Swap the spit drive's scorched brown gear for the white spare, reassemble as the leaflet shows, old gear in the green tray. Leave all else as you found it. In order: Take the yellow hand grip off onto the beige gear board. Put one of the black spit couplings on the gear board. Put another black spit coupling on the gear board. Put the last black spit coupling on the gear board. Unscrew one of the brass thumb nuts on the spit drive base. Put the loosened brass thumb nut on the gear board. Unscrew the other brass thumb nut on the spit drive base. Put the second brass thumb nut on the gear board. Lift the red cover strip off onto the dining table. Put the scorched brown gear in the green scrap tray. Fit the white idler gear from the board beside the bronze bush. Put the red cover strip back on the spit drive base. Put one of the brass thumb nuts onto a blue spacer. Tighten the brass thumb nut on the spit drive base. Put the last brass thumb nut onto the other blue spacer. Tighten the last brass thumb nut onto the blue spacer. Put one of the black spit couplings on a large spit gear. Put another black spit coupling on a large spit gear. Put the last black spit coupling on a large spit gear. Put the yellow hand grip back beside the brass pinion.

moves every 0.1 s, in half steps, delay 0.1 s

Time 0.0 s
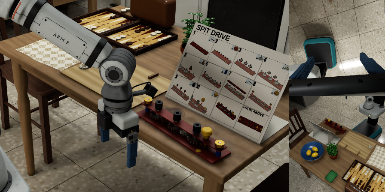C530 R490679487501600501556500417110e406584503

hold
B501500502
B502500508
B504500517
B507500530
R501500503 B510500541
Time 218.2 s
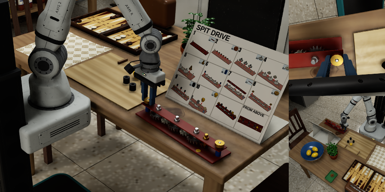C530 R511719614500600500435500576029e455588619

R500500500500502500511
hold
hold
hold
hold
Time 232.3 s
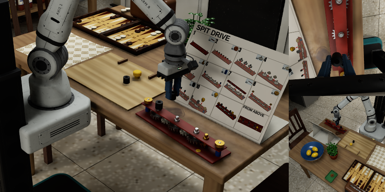C530 R533703594500600501424500435025e461590612

R513498466
hold
hold
hold
hold
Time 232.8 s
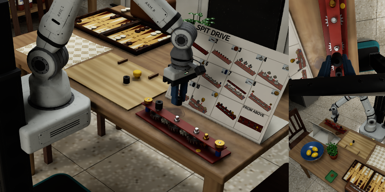C530 R535702587500600500424500435025e463591610

R500520500
R501542498
R503556499
R503554499
R500542500
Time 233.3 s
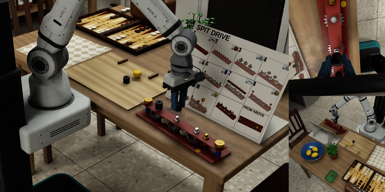C530 R535709587500600500424500435025e466593609

R500532500
R500524500
R500522500
R500518500
hold
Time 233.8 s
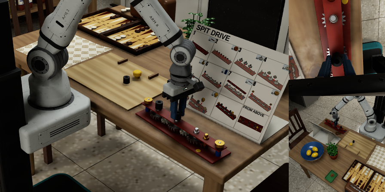C530 R535717587500600500424500435025e471596607

hold
R502502501
R502496501
R500488500
R500480500
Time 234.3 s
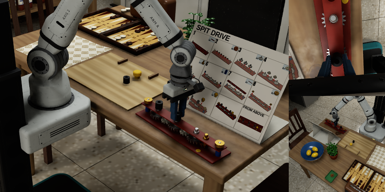C530 R535716587499600500424500435025e471596607

R500482500
R500488500
R500494500
R500494500
hold
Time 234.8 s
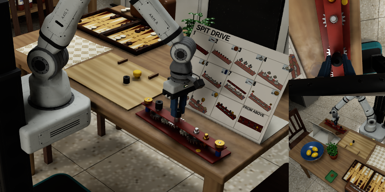C530 R535714587500600500424500435025e469595608

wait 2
R500506500
R500514500
R500522500
R500520500
hold
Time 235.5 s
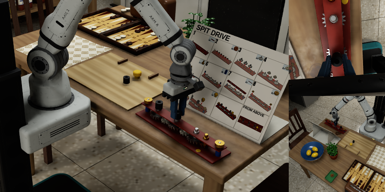C530 R535716587500600500424500435025e471595607

hold
R500506500500500500514
R500506500500500500512
hold
hold
hold
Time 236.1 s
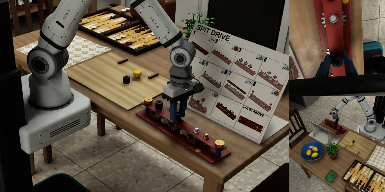C530 R536718587500600500424500435036e471596607

hold
hold
hold
R500478500
R496456507500500500504
R480452537
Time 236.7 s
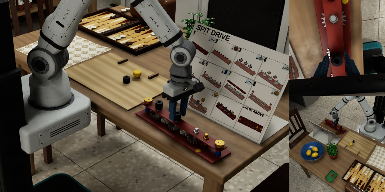C530 R535714588500600500424500435037e469594608

R460464572
R446480598
R439488608
R437496612
R436498613
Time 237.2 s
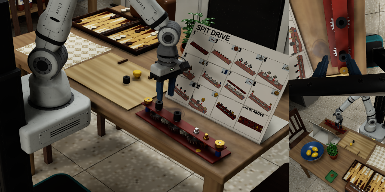C530 R524708608500600500424500435041e457589617

R436498613
R436498613
R436500613
R438502614
R438506614
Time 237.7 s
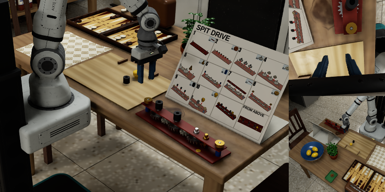C530 R506708640500600499424500435041e442585626

R439512612
R439526608
R444540599
R461550570
R480548539
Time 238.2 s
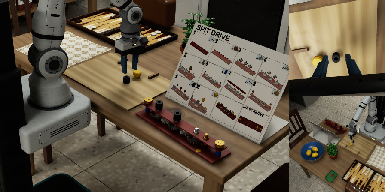C530 R492716664500600499424499435041e443585634

R493532514
hold
R500500500501500498500
hold
hold
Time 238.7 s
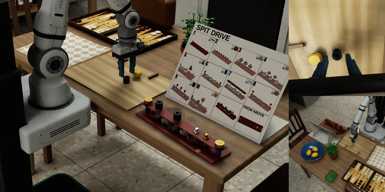C530 R491720666500600500424500435041e446586636

R499516502500500500497
R497532501
R497538501500500500507
R500530500
R500516500
